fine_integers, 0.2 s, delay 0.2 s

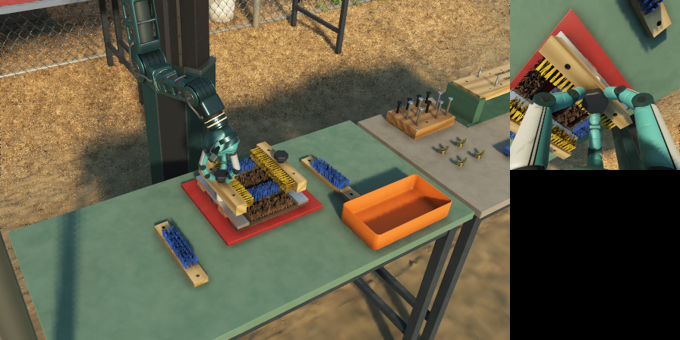R 236 340 127, 0 1 -100, -26 -97 -1, 34, tips 0 -25 152, 22 12 152, -23 13 152. Base. Camera 1284 862 1044, -74 -30 -61, -40 92 4
23573,33957,12741,-31086,4142,-36,3439,0,-2506,15218,2165,1250,15250,-2289,1321,15235,0,0,0

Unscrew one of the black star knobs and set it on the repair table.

23587,33941,12714,-31418,-677,-136,1870,0,-1706,14918,865,550,14650,-889,521,14635,-1,3,1
